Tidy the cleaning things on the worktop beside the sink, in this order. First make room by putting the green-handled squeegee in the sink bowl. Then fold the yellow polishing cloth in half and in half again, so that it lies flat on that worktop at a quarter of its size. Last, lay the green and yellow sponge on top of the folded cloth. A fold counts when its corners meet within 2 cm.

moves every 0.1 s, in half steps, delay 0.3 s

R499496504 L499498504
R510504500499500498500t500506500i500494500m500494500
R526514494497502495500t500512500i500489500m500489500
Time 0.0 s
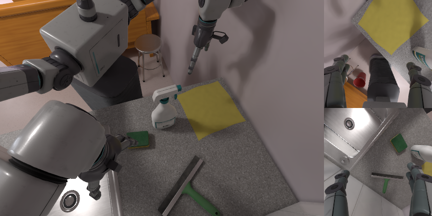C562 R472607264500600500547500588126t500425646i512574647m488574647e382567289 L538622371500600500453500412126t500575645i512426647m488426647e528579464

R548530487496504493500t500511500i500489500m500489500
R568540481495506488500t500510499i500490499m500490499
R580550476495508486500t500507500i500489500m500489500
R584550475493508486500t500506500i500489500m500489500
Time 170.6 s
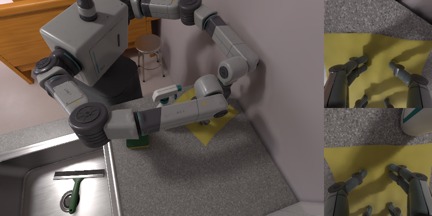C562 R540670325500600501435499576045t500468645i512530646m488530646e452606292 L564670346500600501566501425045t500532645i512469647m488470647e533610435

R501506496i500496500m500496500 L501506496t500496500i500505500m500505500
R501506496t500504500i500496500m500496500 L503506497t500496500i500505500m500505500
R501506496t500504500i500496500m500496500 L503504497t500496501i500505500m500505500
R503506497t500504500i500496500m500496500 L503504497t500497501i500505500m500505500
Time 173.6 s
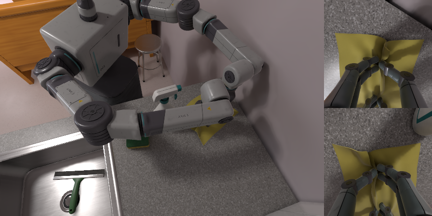C562 R543670322499600501434498575000t500490645i512505647m488505647e454607293 L567670342499600501565501424000t500510646i512494647m488496647e531611429

R507422512476500478500 L507422512478500480500
R509414513475500477500 L509414514475500477500
R515416514475500477500 L513416513473498477500
R520424513476498480500 L516424512474498479500
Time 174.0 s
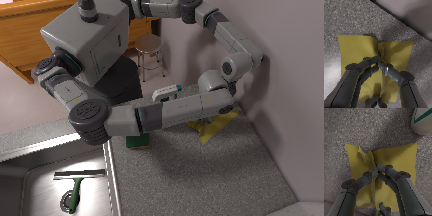C562 R545660322509599489434514574000t500490645i512505647m488505647e452599293 L569660343509599490566487426000t500510646i512495647m488496647e534605439

R518436510479498483500 L516436510479498483500
R513454507485500486500 L510454509487500487500
R505474503492500492500 L505472503492500492500
R500488502 L501486502
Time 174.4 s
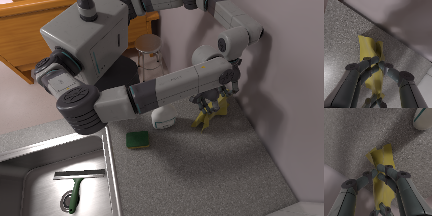C562 R549644324523593473437536569000t500490645i512505647m488505647e451590298 L572644345524593473563464431000t500510646i512495647m488496647e535598452

hold
R498498501
hold
hold
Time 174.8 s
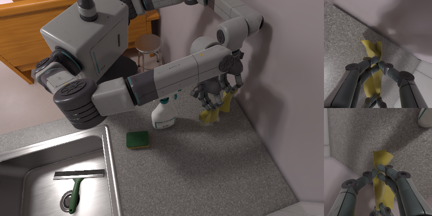C562 R550641325527591470439540568000t500490645i512505647m488505647e451588299 L573641345527591470561459432000t500510646i512495647m488496647e535597454

hold
hold
R498498500
hold
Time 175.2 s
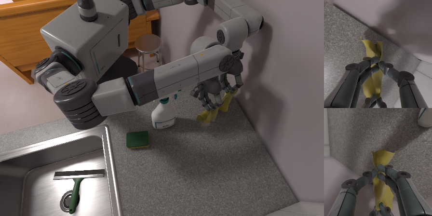C562 R550641325527591470439540568000t500490645i512505647m488505647e451588299 L573641345527591470561460432000t500510646i512495647m488496647e535597454

hold
hold
hold
hold
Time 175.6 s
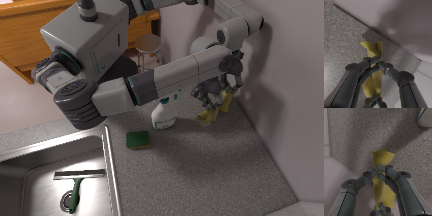C562 R550641325527592470439540568000t500490645i512505647m488505647e451588299 L573641345527591470561460432000t500510646i512495647m488496647e535597454

hold
hold
hold
hold
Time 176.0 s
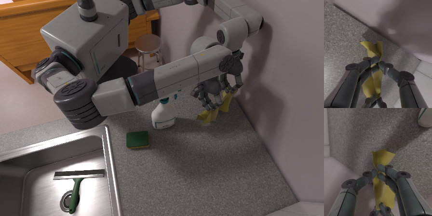C562 R550641325527592470439540568000t500490645i512505647m488505647e451588299 L573641345527591470561460432000t500510646i512495647m488496647e535597454

hold
hold
hold
hold
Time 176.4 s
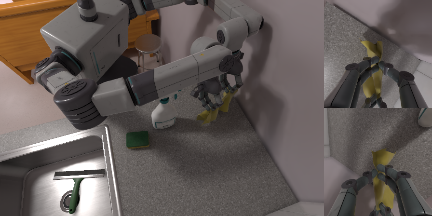C562 R550641325527592470439540568000t500490645i512505647m488505647e451588299 L573641345527591470561460432000t500510646i512495647m488496647e535597454

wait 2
R487498509495500495500 L487500511495500495500
R475502521490500489500 L476504523492500492500
R463514536488500489500 L465514537490500489500
R459524544490500491500 L461524544490500491500
R455534551493500494500 L455532551493500494500
